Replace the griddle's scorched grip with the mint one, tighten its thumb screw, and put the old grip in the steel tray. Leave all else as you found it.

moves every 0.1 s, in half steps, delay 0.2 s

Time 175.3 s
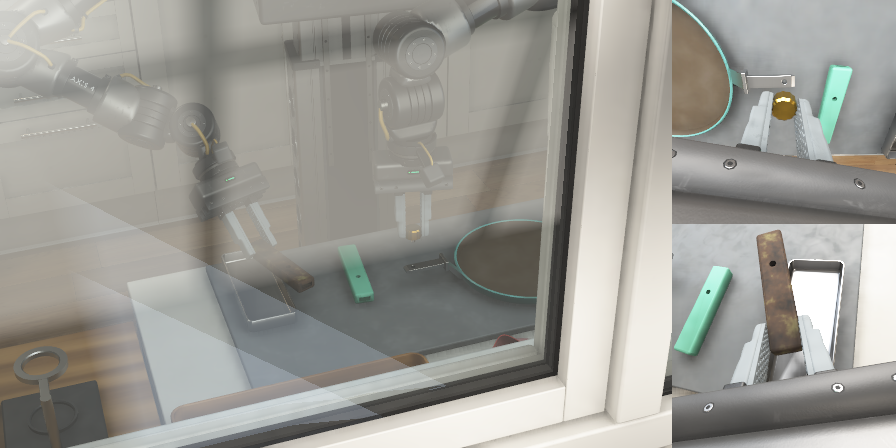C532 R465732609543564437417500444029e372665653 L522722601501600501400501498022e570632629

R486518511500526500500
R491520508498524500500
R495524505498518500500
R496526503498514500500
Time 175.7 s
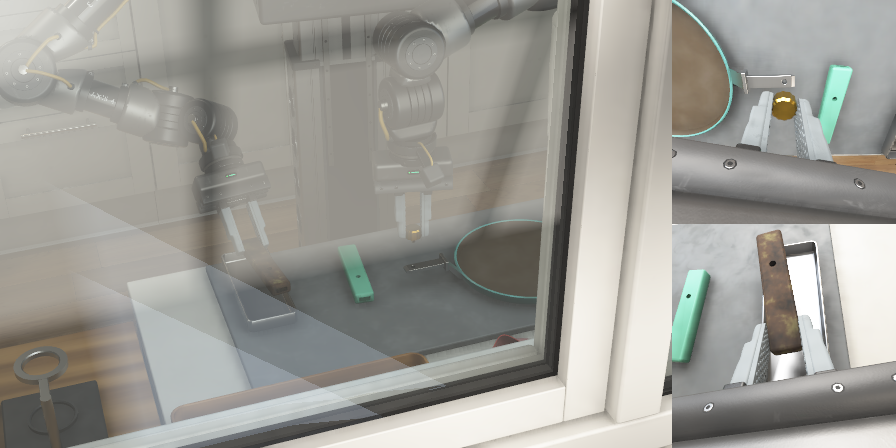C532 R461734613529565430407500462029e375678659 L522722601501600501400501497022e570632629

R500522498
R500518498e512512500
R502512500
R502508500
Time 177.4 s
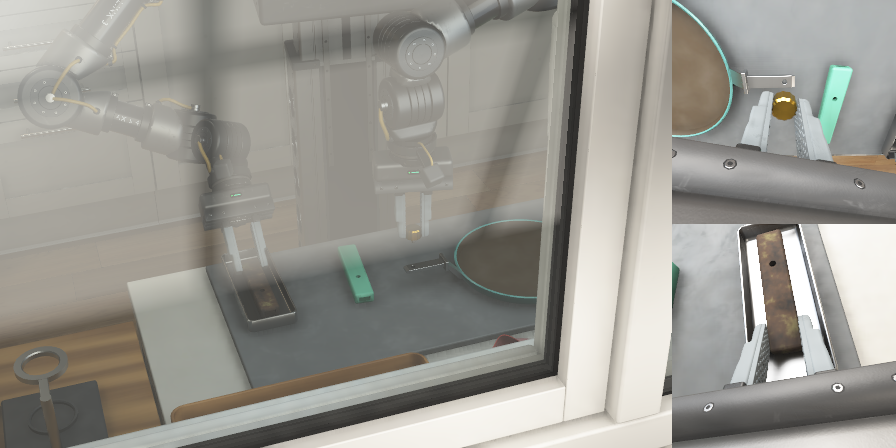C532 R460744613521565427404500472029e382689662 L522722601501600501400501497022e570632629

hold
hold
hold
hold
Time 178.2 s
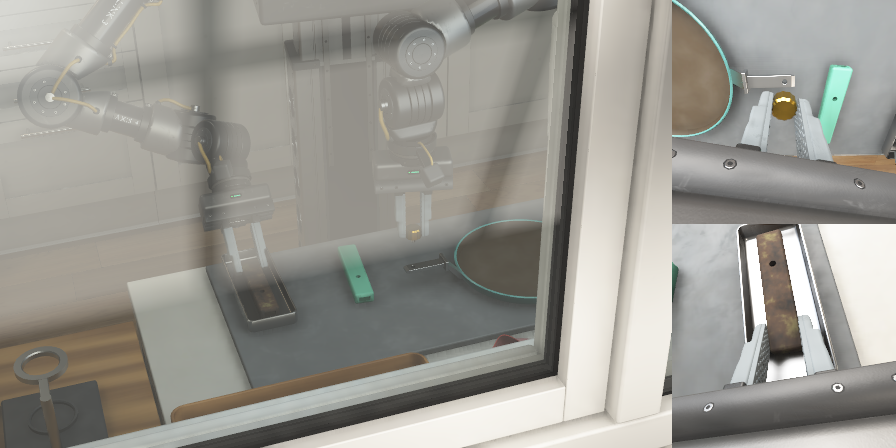C532 R460744613521565427404500472029e382689662 L522722601501600500400501497022e570632629

hold
R500498500500500500500
hold
hold
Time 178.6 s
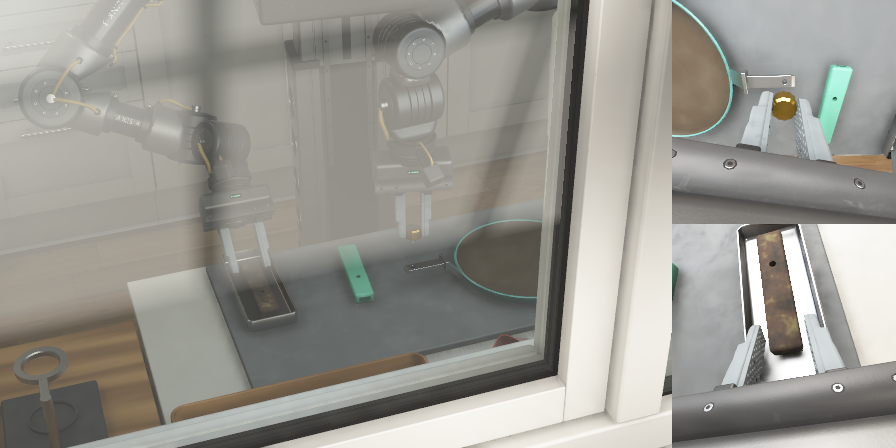C532 R460744613521564426404499472040e382689663 L522722601501600501400501497022e570632629

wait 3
R500496502
R500492502
R498484502
R498478502
R503470504
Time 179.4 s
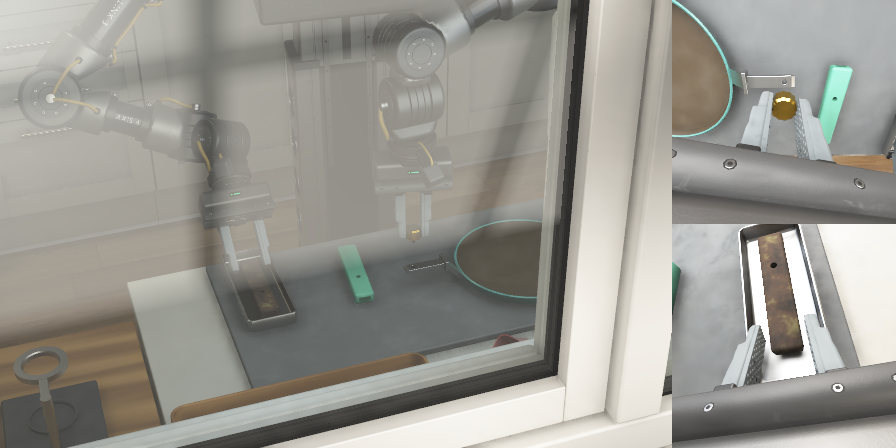C532 R460743613521564426404500472040e382689663 L522722601501600501400501497022e570632629

R511466506
R522464510
R533466514e556574542
R542472516e584598569
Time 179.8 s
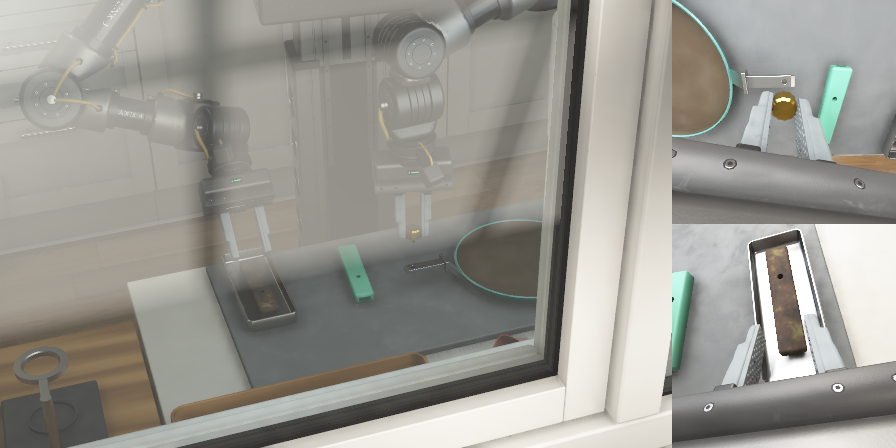C532 R461736614521564426404500472040e382690664 L522722601501600501400501497022e570632629

R548480517e612618610
R550488516498504500500e642620642
R551498518498506500500e664604654
R549504521498508500500e667572637
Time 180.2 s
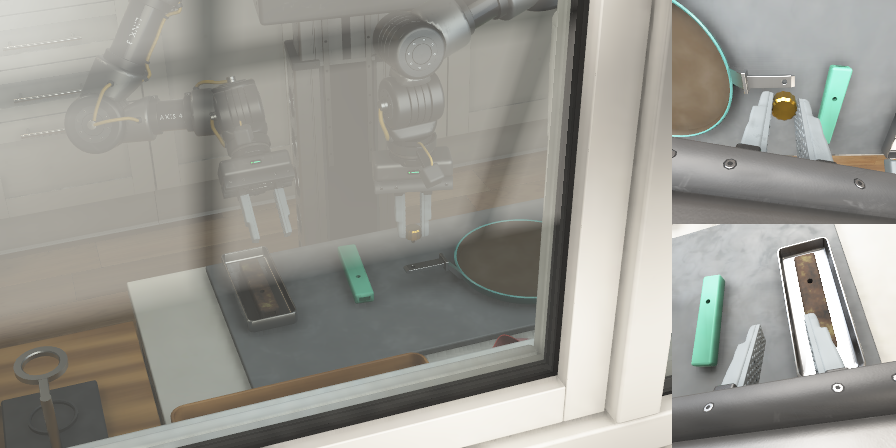C532 R470731618522564427404500472040e397707676 L522722601501600501400501497022e570632629

R551508520500508502500e652540612
R553512520500508502500e627518590
R557516519498508500500e603506575
R551520518498508500500e578502562
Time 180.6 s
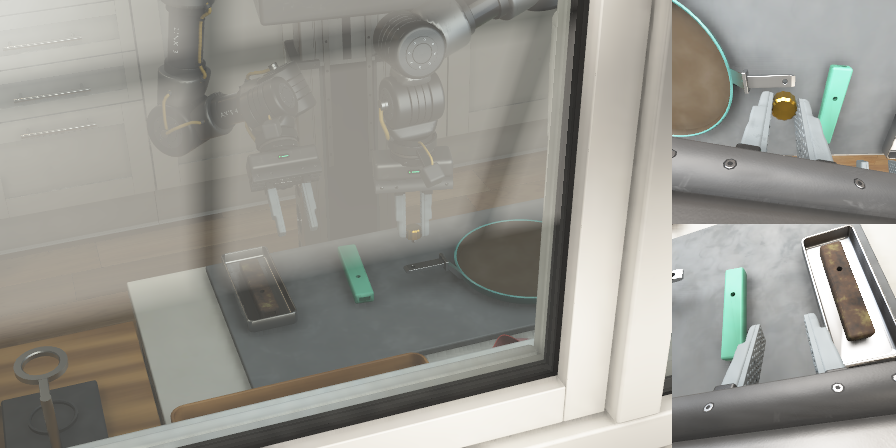C532 R481732621518565426403500476040e427723703 L522722601501600501400501497022e570632629

R544520517498506500500e565496556
R540518516500504500500e554492552
R536518515500504498500e549490547
R531514512e539490539
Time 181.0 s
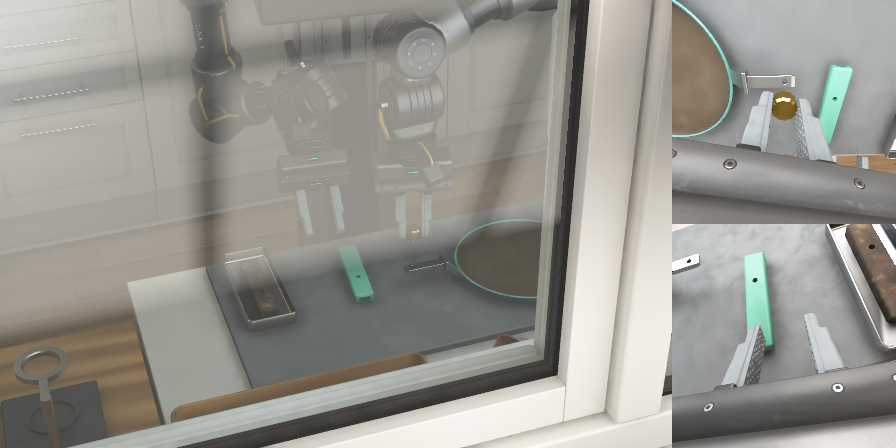C532 R490736625515564425402499480040e445723716 L522722601501600501400501498022e570632629

R527512511500502500500
R520508508
R514506507
R507504503
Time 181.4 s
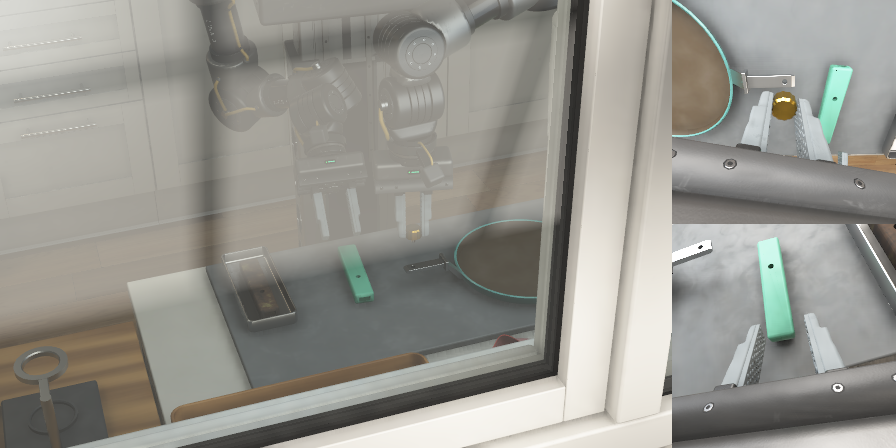C532 R496738627513564425402500482040e453722724 L522722601501600500400501498022e570632629

hold
R500500500
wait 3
R500502498
R499504496
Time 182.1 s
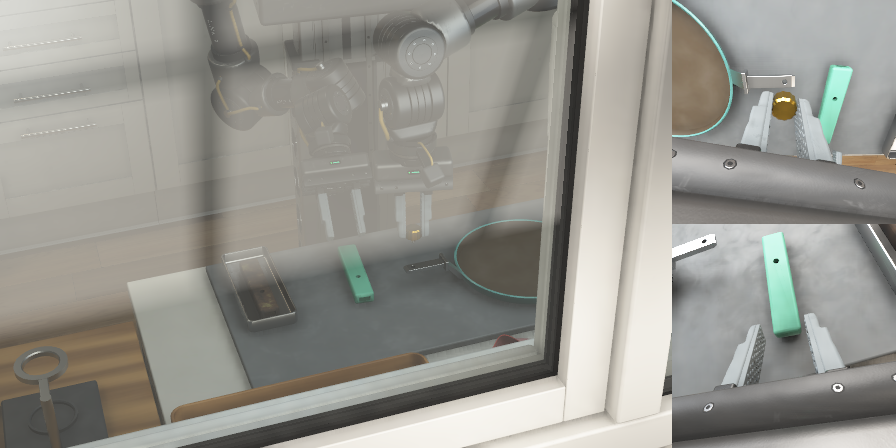C532 R498739628513564425402500482040e454721725 L522722601501600501400501497022e570632629

R500506492
R502508491
R502508491
R500508492
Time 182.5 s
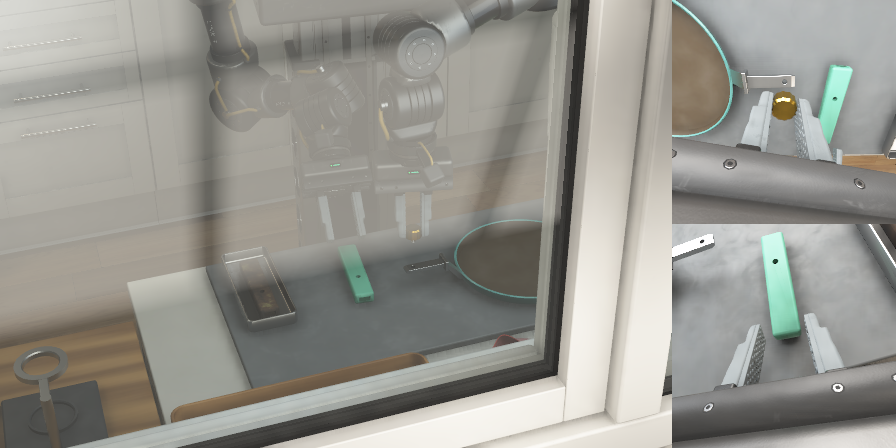C532 R498740627513564424402500482040e454722724 L522722601501600501400501497022e570632629

R500508492
R500508492
R502506491
R502506491
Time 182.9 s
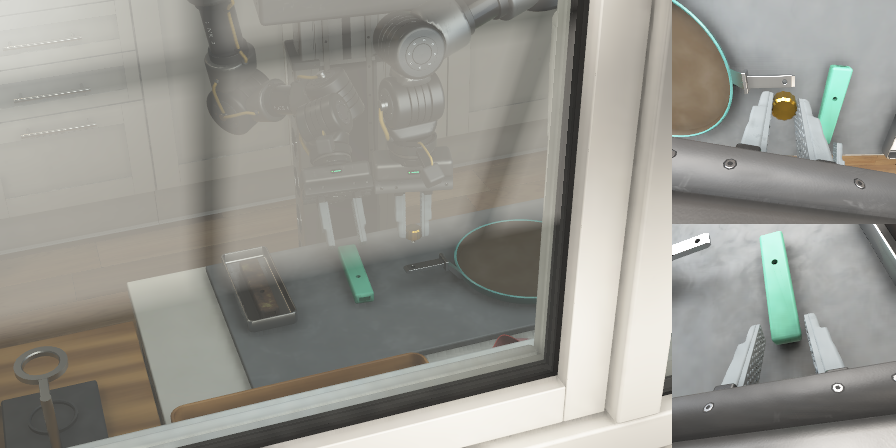C532 R498742625513564425402500482040e453722722 L522722601501600500400501497022e570632629

R502508491
R502508491
R502506491
R500504492
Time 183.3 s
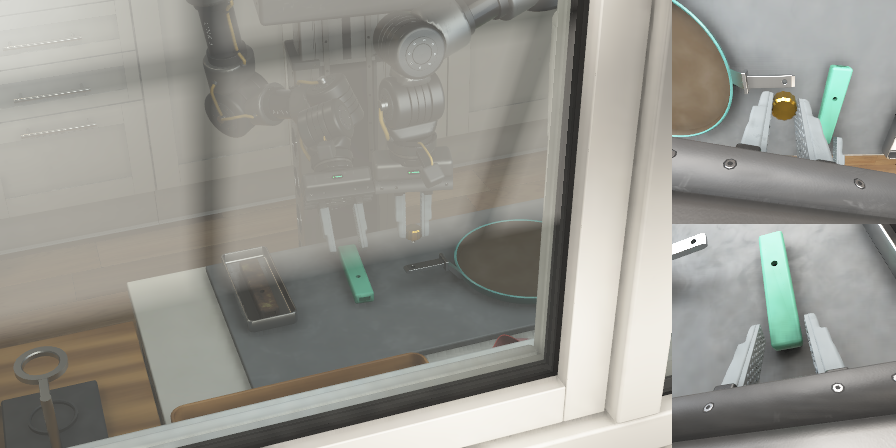C532 R498743623513564425402500482040e452723720 L522722601501600501400501497022e570632629

R501504494
hold
R500500500
hold
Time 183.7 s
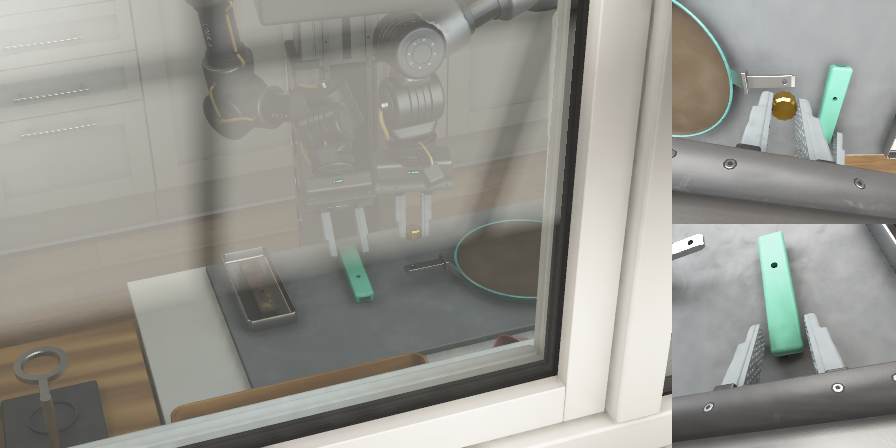C532 R499744622513564425402500482040e451723719 L522722601501600501400501497022e570632629

hold
R500500500500500498460
hold
R500500500500500500500
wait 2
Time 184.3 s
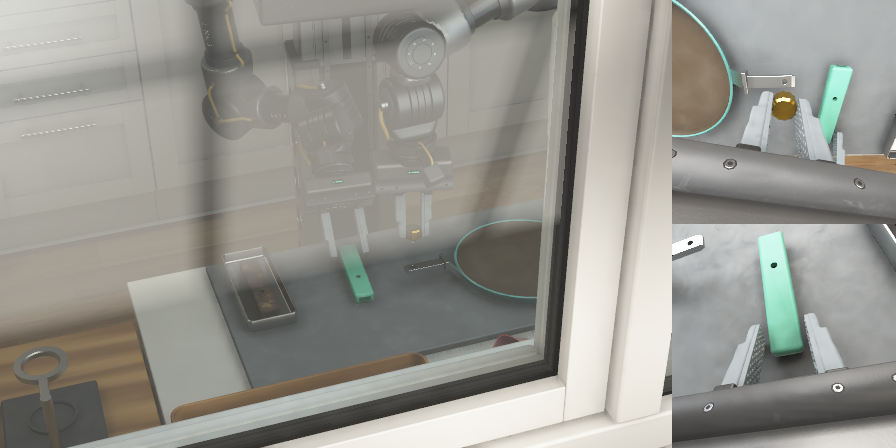C532 R499744622514564424402500482040e451723718 L522722601501600501400501497022e570632629

hold
hold
hold
hold
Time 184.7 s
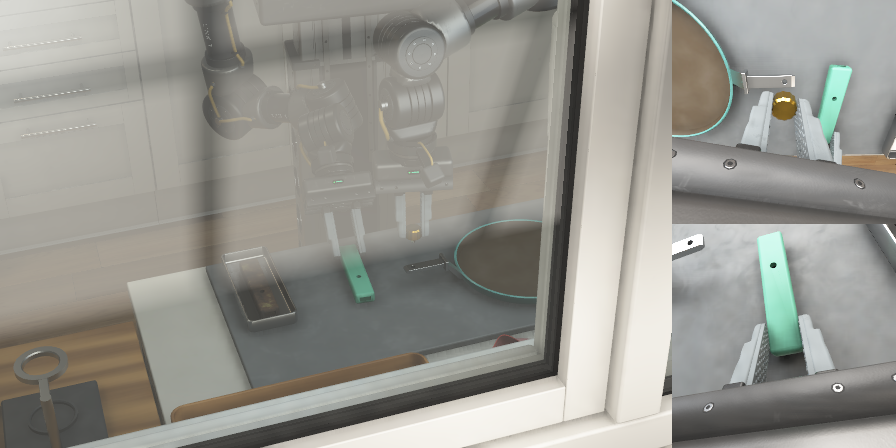C532 R499744622514564425402500482029e451723718 L522722601501600501400501497022e570632629

hold
R500496500
R500494500
R498488500500498500500
R494484501500496500500
R490482500500490500500
R483480497500484500500
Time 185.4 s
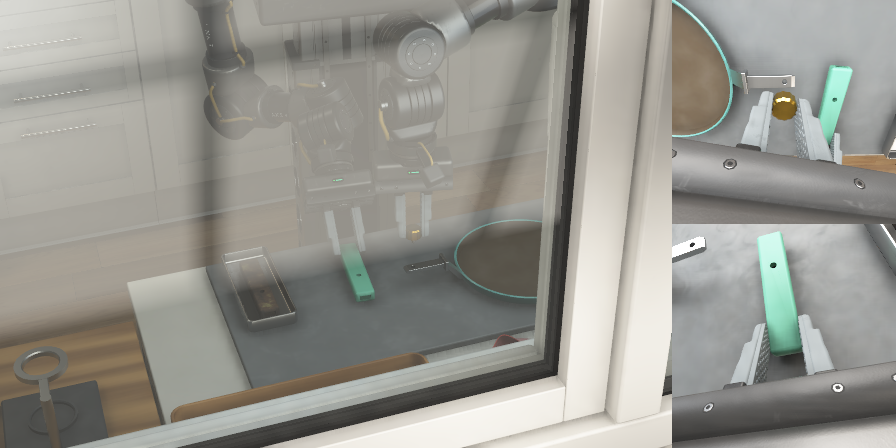C532 R499743622514564425402500482029e451723718 L522722601501600501400501497022e570632629

R478478494498480500500
R476478493498478500500
R476480493500474498500
R476480491500472498500
